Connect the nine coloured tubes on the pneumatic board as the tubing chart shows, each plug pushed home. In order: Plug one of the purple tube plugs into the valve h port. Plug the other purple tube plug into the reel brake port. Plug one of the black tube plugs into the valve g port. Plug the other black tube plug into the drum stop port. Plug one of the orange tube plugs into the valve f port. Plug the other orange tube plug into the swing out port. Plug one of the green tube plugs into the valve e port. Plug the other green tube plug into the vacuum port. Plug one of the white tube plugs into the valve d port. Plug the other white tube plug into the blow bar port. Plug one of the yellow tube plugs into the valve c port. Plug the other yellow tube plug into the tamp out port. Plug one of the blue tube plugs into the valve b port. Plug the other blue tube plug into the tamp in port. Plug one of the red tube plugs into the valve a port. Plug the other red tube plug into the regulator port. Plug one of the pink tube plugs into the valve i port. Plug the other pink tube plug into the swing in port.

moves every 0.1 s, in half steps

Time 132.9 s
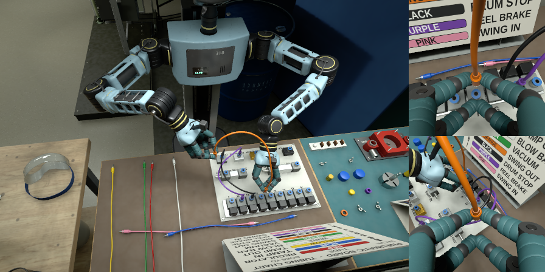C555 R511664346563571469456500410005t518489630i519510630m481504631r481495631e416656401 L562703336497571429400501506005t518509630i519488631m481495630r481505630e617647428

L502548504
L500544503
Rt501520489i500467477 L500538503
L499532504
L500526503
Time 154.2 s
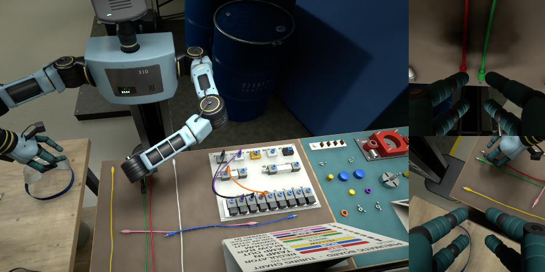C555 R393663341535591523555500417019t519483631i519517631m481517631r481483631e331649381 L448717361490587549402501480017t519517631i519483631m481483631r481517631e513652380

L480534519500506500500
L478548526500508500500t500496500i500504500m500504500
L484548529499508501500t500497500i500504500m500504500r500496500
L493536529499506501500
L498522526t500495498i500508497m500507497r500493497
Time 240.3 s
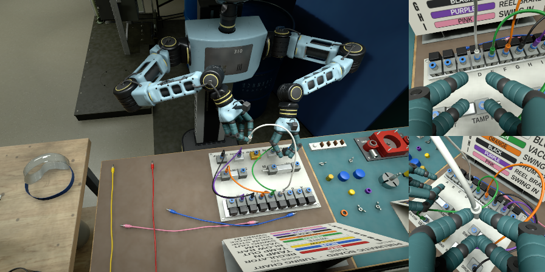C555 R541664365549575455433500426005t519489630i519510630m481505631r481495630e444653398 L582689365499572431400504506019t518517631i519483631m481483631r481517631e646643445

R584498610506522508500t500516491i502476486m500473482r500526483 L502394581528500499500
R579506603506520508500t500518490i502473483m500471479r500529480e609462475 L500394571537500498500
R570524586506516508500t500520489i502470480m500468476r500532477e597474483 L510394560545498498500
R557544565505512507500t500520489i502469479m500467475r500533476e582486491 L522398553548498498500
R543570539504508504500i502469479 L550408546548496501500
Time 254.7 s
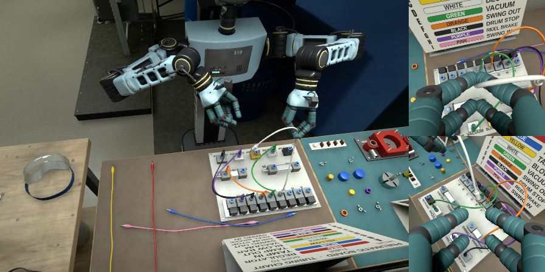C555 R528648368562570464454495412018t519483631i519517631m481517631r481483631e430650407 L578651359495582443400500509000t519505631i519494631m481494630r481506630e635628439

R526498472507466539500
R526498472509466541500
R527500471509466541500e588456464
R527500471509466541500
R528500469507466539500
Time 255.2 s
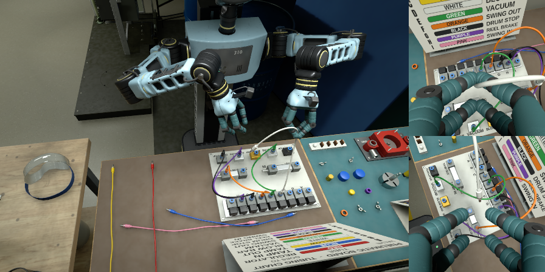C555 R533649361546587482479492403018t519483631i519517631m481517631r481483631e447643398 L578651359495582443400500509000t519505631i519494631m481494630r481506630e635628439

R530500470507466539500
R530508473507470534500
R527518479506476529500
R525534485502484521500
R521542489
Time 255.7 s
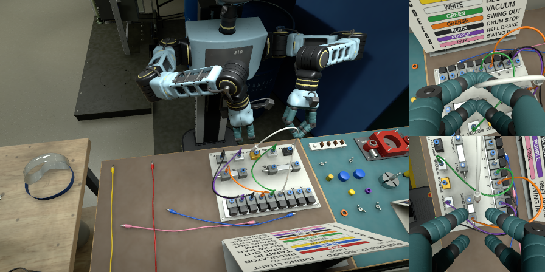C555 R539652356528596494499494400018t519483631i519517631m481517631r481483631e465636396 L578651359495582443400500509000t519505631i519494631m481494630r481506630e636628439

R514542494500496506500
R508534497
R504522501
hold
hold
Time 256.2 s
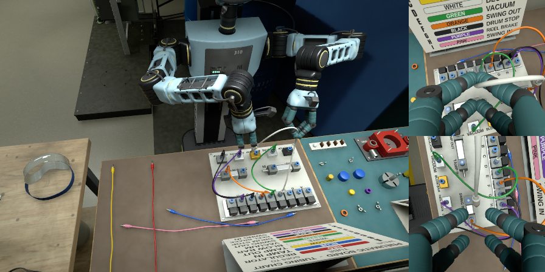C555 R540658356527596494500494400018t519483631i519517631m481517631r481483631e467639395 L578651359495582443400500509000t519505631i519494631m481494630r481506630e636628439

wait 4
R496498504
hold
hold
hold
R503510503
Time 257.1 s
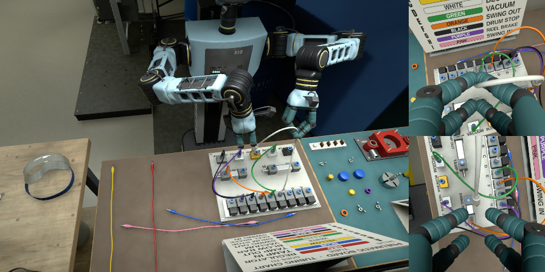C555 R540658356527596494500494400018t519483631i519517631m481517631r481483631e467639395 L578651359495582443400500509000t519505631i519494631m481494630r481506630e636628439

R507524501
R513542501
R516552501
R514548502
R511538502
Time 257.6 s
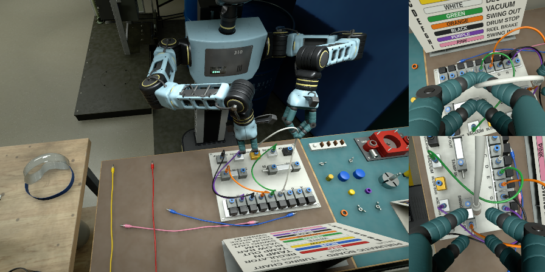C555 R543666355527596494500494400018t519483631i519517631m481517631r481483631e467643394 L578651359495582443400500509000t519505631i519494631m481494630r481506630e636628439

R506522503
hold
R500504503
Rt500504500i500495500m500495500r500505500
hold
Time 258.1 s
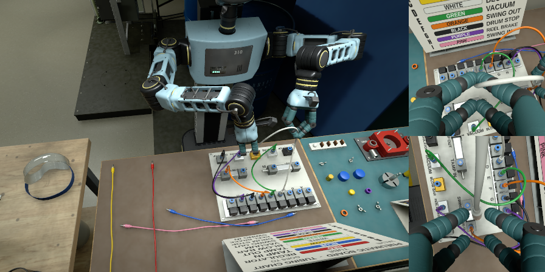C555 R544669355527596494500494400014t519485631i519515631m481515631r481485631e467645394 L578651359495582443400500509000t519505631i519494631m481494630r481506630e636628439

R497498503t500504500i500495500m500495500r500505500
Rt500504500i500495500m500495500r500505500
Rt500505500i500495500m500495500r500505500
Rt500499500i500501500m500495500r500505500
Ri500500499m500495500r500505500
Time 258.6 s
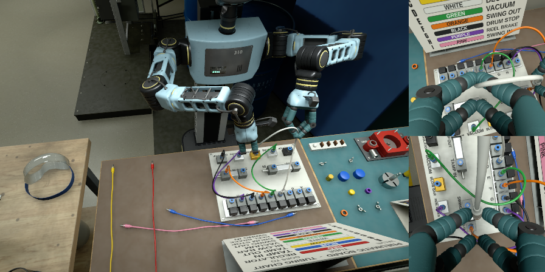C555 R544669355527596494500494400010t519487631i519513632m481508631r481492631e467645394 L578651359495582443400500509000t519505631i519494631m481494630r481506630e636628439

Rt500502500i500497499m500499500r500501500
Rt500512496i500483493m500487493r500513493
Rt500521490i500470484m500474484r500525484
Rt500522488i500467480m500472480r500528481
Ri500467479m500472480r500528481
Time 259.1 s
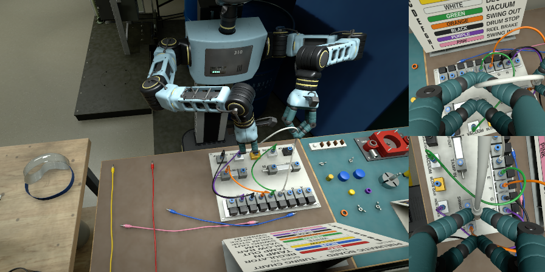C555 R544669355527596494500494400005t519490631i519511631m481505630r481495630e467645394 L578651359495582443400500509000t519505631i519494631m481494630r481506630e636628439

Rt500521488m500472480
Ri500466478m500472480r500528480
Rt500522488m500471479r500529479
Ri500465477
Rt500522487i500464476m500470478r500530478
Rt500523487i500464475
Rm500469477r500531477
L499498504t500492496i500512494m500509495r500491495
Lt500502499i500501498m500499499r500501499
Lt500512500i500489500m500489501r500512501
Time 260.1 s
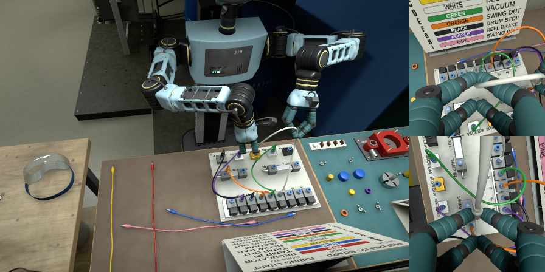C555 R544669355527596494500494400004t519490630i519511631m481505630r481495630e467645394 L578651359495582443400500509000t519507631i519493631m481493630r481507630e636628439

Lt500515500i500485500m500485501r500515501
Lt500514500
Lt500509500
L499500501t500502500
Lt500499500i500499500
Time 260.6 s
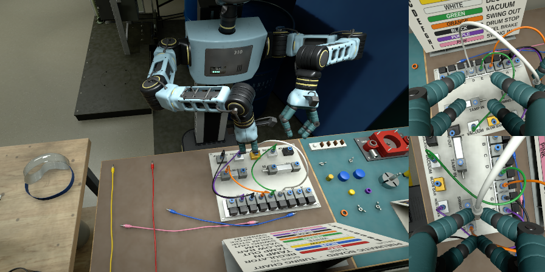C555 R544669355527596494500494400004t519490630i519511631m481505630r481495630e467645394 L578651359495582443400500509028t519523631i519479631m481479631r481521631e636628439

L499496504t500498500
L500486511
L501470523
L501454534
L503440544t500499499i500503499m500502499r500497499
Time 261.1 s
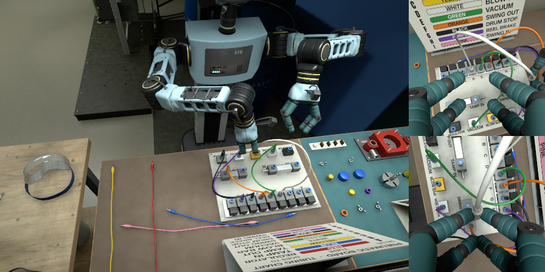C555 R544669355527596494500494400004t519490630i519511631m481505630r481495630e467645394 L578646362495582442400500509026t519521631i519479631m481479631r481521631e636627441

L505434551503498500500t500495499i500508498m500508498r500492498
L512440552507498498500t500499500i500502500m500501500r500498500
L525458553515498498500t500497500i500505499m500505499r500495499
L542484549525496499500t500501501i500500501m500499501r500501501
L561510545537494498500t500497499i500505499m500505499r500495499
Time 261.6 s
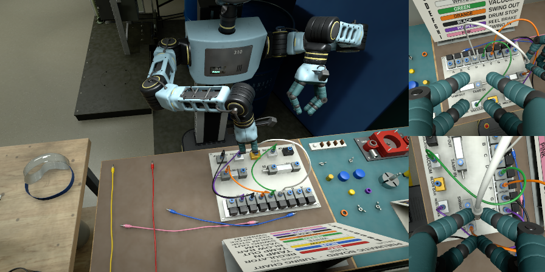C555 R544668355527596494500494400004t519490630i519511631m481505630r481495630e467645394 L583638372496586450400499507018t519518631i519484630m481483630r481516630e637624445

L573528542542494498500t500499500i500501500m500500501r500500501e513508512
L578538542548494498500t500496499i500505499m500505499r500495499e512510511
Re497492503 L581542542549492496500t500500501i500500501m500501500r500499500
L581544542551492498500i500496501m500498501r500503501
L581544539549492496500
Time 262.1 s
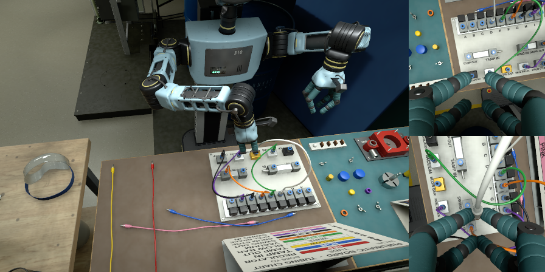C555 R544669355527596494500494400004t519490630i519511631m481505630r481495630e467644394 L599646381498598479400498503015t519517631i519485631m481485630r481515631e640626447

L577544538549492496500e504502504
Ri500463474 L568538532544494497500e502492507
L552530526534494496500e499488507
L535518518521496498500e497492503
L517510511513498498500
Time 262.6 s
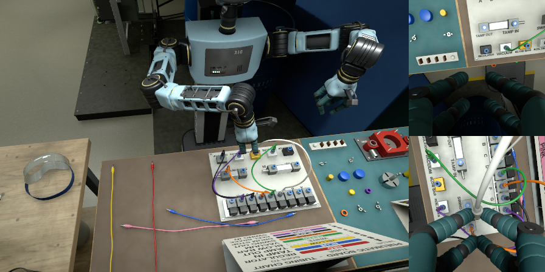C555 R544669355527596494500494400004t519490630i519511631m481505630r481495630e467643394 L611652387499600504400500498018t519517631i519483631m481484631r481517631e641626449

hold
hold
hold
R500498508497504497500
R504498517497510494500
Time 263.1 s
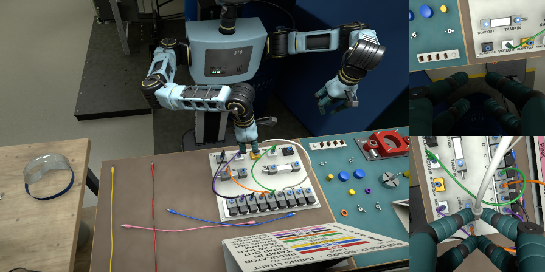C555 R544669355527596494499494400004t519490630i519511631m481505630r481495630e466643394 L611653387500600506400500499018t519517631i519483631m481484631r481517631e641626449

R507496531497518489500
R510496542497526486500
R517494556496536480500
R520494564493542478500
R523492570493546475500
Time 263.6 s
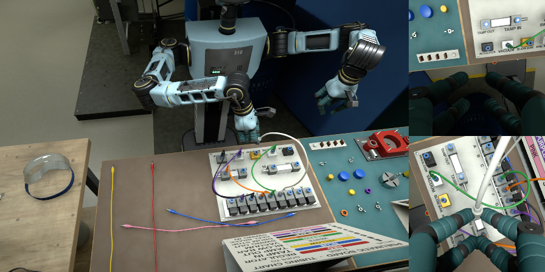C555 R547668365536592483476491403004t519490630i519511631m481505630r481495630e460645394 L611653387500600506400500498018t519517631i519483631m481484631r481517631e641626449

R526492572492548473500
R527492574493548472500
R529492572495548473500
R529494572495548473500
R528494570495548473500
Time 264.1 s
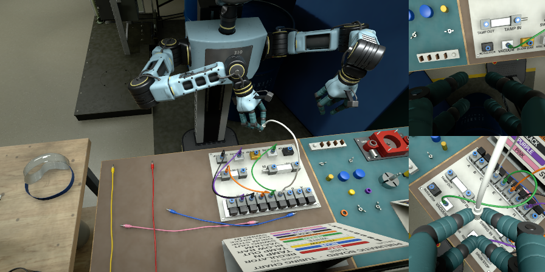C555 R553666378543583465444494417004t519491630i519511631m481505630r481495630e457645395 L611653387500600506400500498018t519517631i519483631m481484631r481517631e641626449

R528502567495546473500
R527512560495542476500t500522488i500463473
R526536548496534480500
R524562530497528486500
R520596513498518490500e521536492
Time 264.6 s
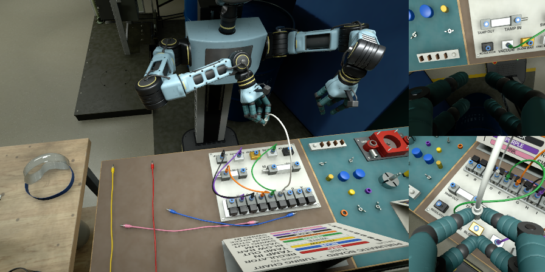C555 R559672388543576451424501435004t519490630i519511631m481505630r481495630e463645394 L611653387500600506400500498018t519517631i519483631m481484631r481517631e641626449

R517620499e510550493
R511632494e505574494
R508630491e504604498
R503614494e502612504
R501594496e499604510
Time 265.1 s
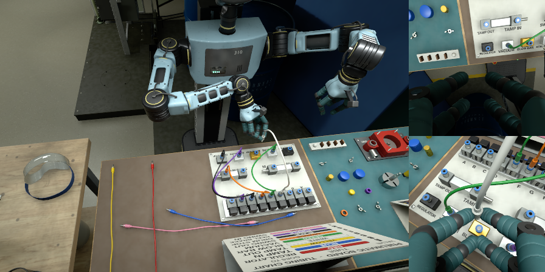C555 R562697386543575450422502437004t519490630i519511631m481505630r481495630e465660393 L611653387500600506400500498018t519517631i519483631m481484631r481517631e641626449

R499570499e498580511
R497546500e498558511
R497526503
L497498503
hold
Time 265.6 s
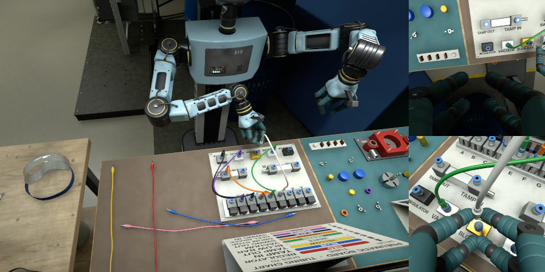C555 R562705386543575450422502437004t519490630i519511631m481505630r481495630e464671395 L611653387500600506400500498018t519517631i519483631m481484631r481517631e641626449

hold
R499498501499500499500
hold
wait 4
R494516503500502500500e497522506
R493532505e496544513
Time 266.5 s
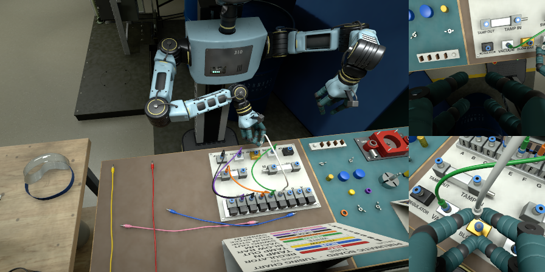C555 R562705386543575449422502437004t519490630i519511631m481505630r481495630e464672395 L611653387500600506400500498018t519517631i519483631m481484631r481517631e641626449

R493546505e495562520
R494548503e495564523
R497544503e495556523
R499538501e495546520
R499532501499500499500e497538519
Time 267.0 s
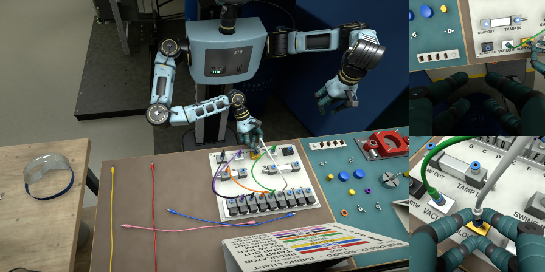C555 R561714386543575449422502438004t519490630i519511631m481505630r481495630e464683399 L611653387500600506400500498018t519517631i519483631m481484631r481517631e641626449

R499528501e496532516
Re498522511
hold
R499506501
hold
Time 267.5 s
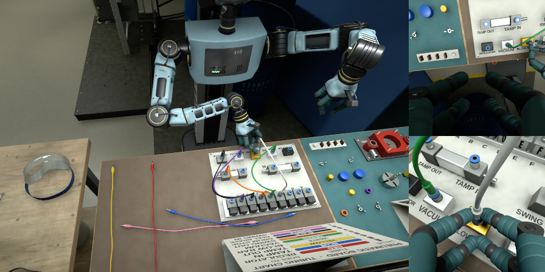C555 R561717386543574448422502438004t519490630i519511631m481505630r481495630e463688401 L611653387500600506400500498018t519517631i519483631m481484631r481517631e641626449

hold
hold
R500504503
R500508503e502512507
R500512503e500520511
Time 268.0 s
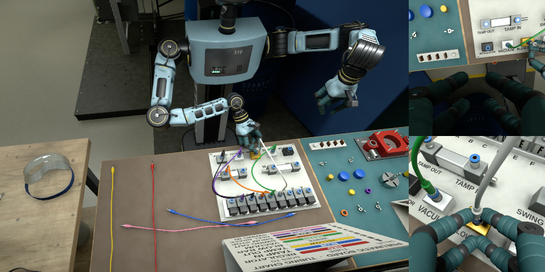C555 R561718386543574448422502438004t519490630i519511631m481505630r481495630e463688402 L611653387500600506400500498018t519517631i519483631m481484631r481517631e641626449

R500516503e501526514
R501520501e502524513
R501522501
R501524501
R500526500
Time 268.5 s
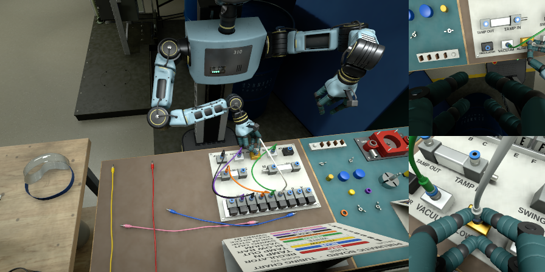C555 R561720386543573448422502438004t519490630i519511631m481505630r481495630e463692404 L611653387500600506400500498018t519517631i519483631m481484631r481517631e641626449

R500526500
R501530501t500523486i500465476
R500500500500500500500
R503490497501500501500
hold
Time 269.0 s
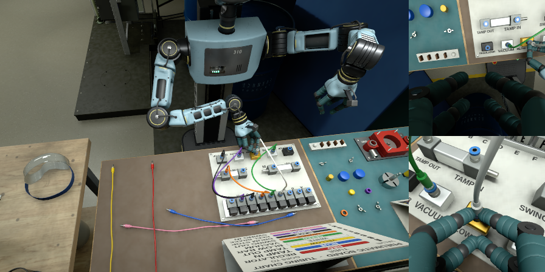C555 R561721387544573447422502438002t519491630i519509630m481505630r481495630e462693404 L611653387500600506400500498018t519517631i519483631m481484631r481517631e641626449

hold
hold
hold
R501494499501500501500
R501492499
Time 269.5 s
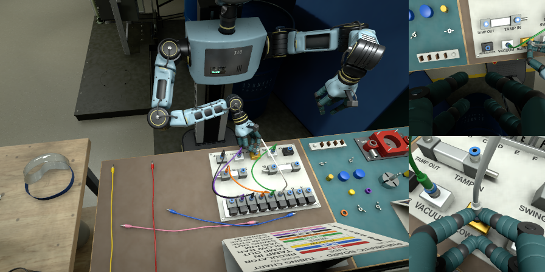C555 R561720387543574448422502438002t519491630i519509630m481505630r481495630e463693404 L611653387500600506400500498018t519517631i519483631m481484631r481517631e641626449

hold
R503490497
hold
hold
R499500501500500500500
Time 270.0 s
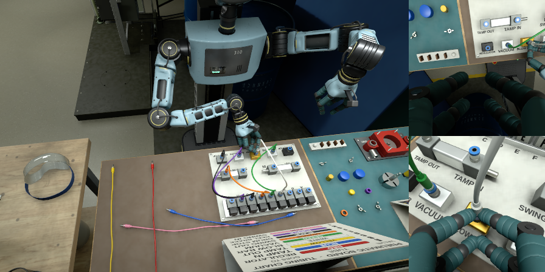C555 R561720387542575449422502438001t519492629i519509630m481505630r481495630e463692404 L611653387500600506400500498018t519517631i519483631m481484631r481517631e641626449

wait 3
R499498501
Rt500517491i499471481m500471479r500529479
R501498499t500518490i500470480m500471478r500529478
Ri500470479m500471477r500529477
hold
R503496497t500515492i500474483m500476482r500524482
R504492496499500499500t500504498i500488494m500491493r500509493
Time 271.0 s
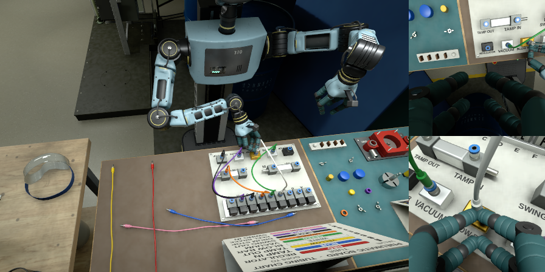C555 R560720387542575449422502438000t519494628i519506629m481505629r481495629e463693404 L611653387500600506400500498018t519517631i519483631m481484631r481517631e641626449

R505490494t500493502i500505501m500509501r500491501
Rt500489503i500511502m500515502r500485502
Rt500489503i500512502
Rt500492502i500509502m500508502r500492502
Rt500498501i500503501m500502501r500498501
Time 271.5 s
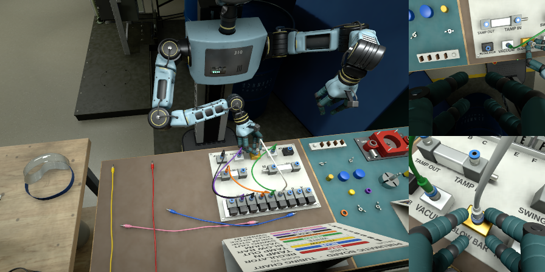C555 R561720386542574449422502438019t518482631i519517631m481518631r481482630e463692404 L612653387500600506400500498018t519517631i519483631m481484631r481517631e641626449

Ri500501500m500502500r500498500
R495494506t500501499i500499500m500501500r500500501
R492488509m500499500r500501500
R487476518
R478462526501500501500
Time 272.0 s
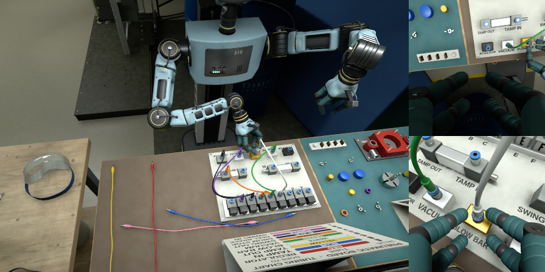C555 R561718387543574448422502438019t518483631i519517631m481519631r481481631e463692404 L611653387500600506400500498018t519517631i519483631m481484631r481517631e641626449

R470444535507500504500
R464424543512500508500r500501500e505472483
R460404550519500515500e523460475
R458386551526500522500m500499500r500501500e543450468
R458374551531500526500e554426462
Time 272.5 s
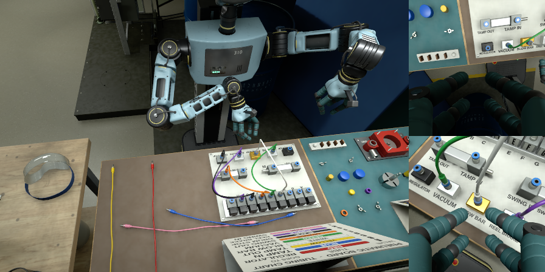C555 R554703395538581455422503438019t518483631i519517631m481518631r481482631e465687401 L611653387500600506400500498018t519517631i519483631m481484631r481517631e641626449

R461364548534500528500e556390457
R466358543534500531500e546360456
R471354538535500532500e538340464
R476352529535500530500e526332480 Le498502496
R481356523535500527500e517334496
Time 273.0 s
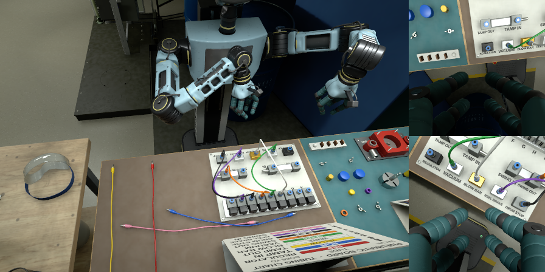C555 R547676403520595476421501439019t518483631i519517631m481517631r481483631e474661393 L611653387500600506400500498018t519517631i519483631m481484631r481517631e641626449

R487372518531500523500e510352509
R491400513525500517500e505382515
R493434510515500511500e501422514
R496464507
hold
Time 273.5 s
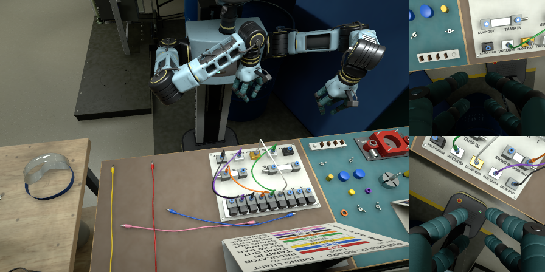C555 R545657406508599490421501439019t518483631i519517631m481517631r481483631e475639395 L611653387500600506400500498018t519517631i519483631m481484631r481517631e641626449

hold
hold
hold
B500498500
B501492500
B503483500
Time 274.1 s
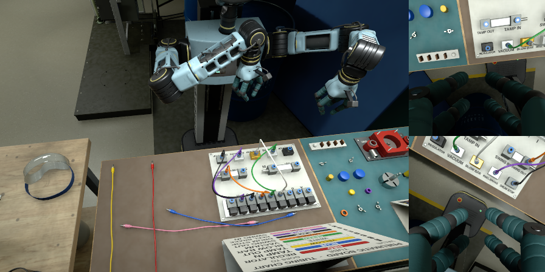C555 R545657406508599490421500439019t518483631i519517631m481517631r481483631e474638395 L611653387500600506400500498018t519517631i519483631m481484631r481517631e640626448

B505473500
R489500498501500499500 B506465500
B506457500
B507450500
B509444500
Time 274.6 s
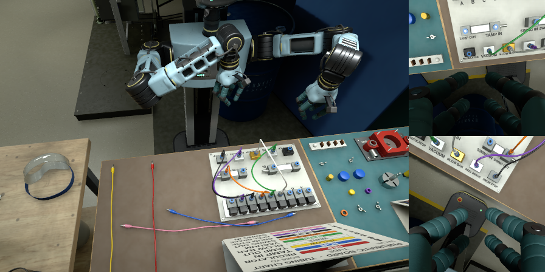C555 R526657400508599491421501439019t518483631i519517631m481517631r481483631e455638389 L592653381500600506400500498018t519517631i519483631m481484631r481517631e621626442

B510439500
B510435500
B511431500
B511428500
B511427500
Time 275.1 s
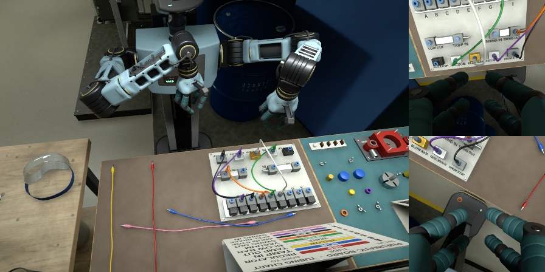C555 R493657389508599491421501439019t518483631i519517631m481517631r481483631e422638378 L559653370500600506400500498018t519517631i519483631m481484631r481517631e588626431

B511428500
B511429500
B511431500
B510434500
B510439500
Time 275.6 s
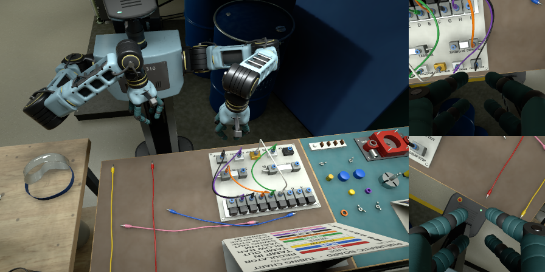C555 R457657377508599491421501439019t518483631i519517631m481517631r481483631e387638366 L523653358500600506400500498018t519517631i519483631m481484631r481517631e553626420

B509444500
B508450500
B506457500
B505465500
B504474500
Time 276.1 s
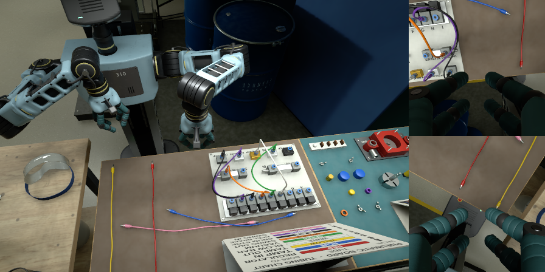C555 R433657370509599491421501439019t518483631i519517631m481517631r481483631e363638359 L499653351500600506400500498018t519517631i519483631m481484631r481517631e530626413

B503483500
B502491500
hold
hold
hold
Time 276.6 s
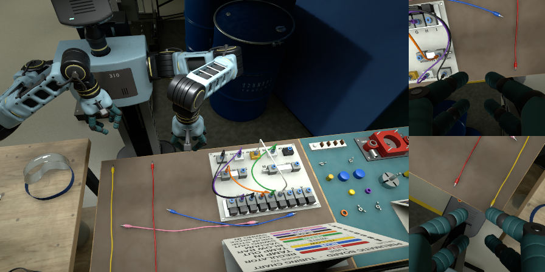C555 R429657368508599491421501439019t518483631i519517631m481517631r481483631e359638357 L495653349500600506400500498018t519517631i519483631m481484631r481517631e525626411

hold
hold
R481500497499494499500e477496501 L483508504501500499500e494494497
R467502489500488497500e451490504 L469520504503498500500e493490496
R438504476500476494500e408486508 L445540507507498501500e487490488
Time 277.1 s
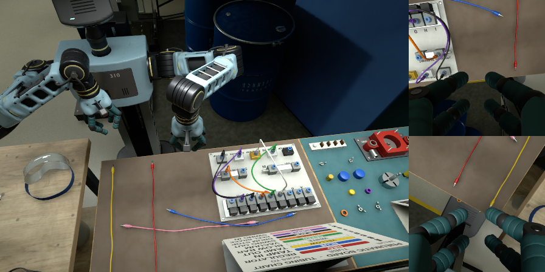C555 R428657367509599491423501437019t518483631i519517631m481517631r481483631e356637357 L494654349500600506400500498018t519517631i519483631m481484631r481517631e525625411

R411506464500466492500e372486518 L421556509510498501500
R389508455498458490500e350494531 L403570508513496501500
R379508451497452489500e352514538 L391578509516496501500
R378510450497450489500e363534543 L389582509514496502500
R378510450498450490500 L389584512516496504500
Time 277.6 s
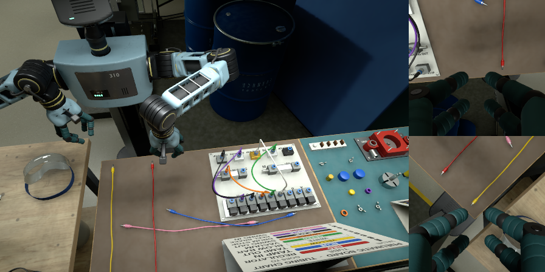C555 R408659358519598493444505418019t518483631i519517631m481517631r481483631e329638362 L476668350500599515400500496018t519517631i519483631m481484631r481517631e520625404

R379510449498450490500 L390586510516494504500
R379510449498450490500 L389586512516494504500
R379510446498450490500 L389586512514494502500
R379512446498450490500 L389586512514496502500
R383510447498450490500 L389584512514496502500
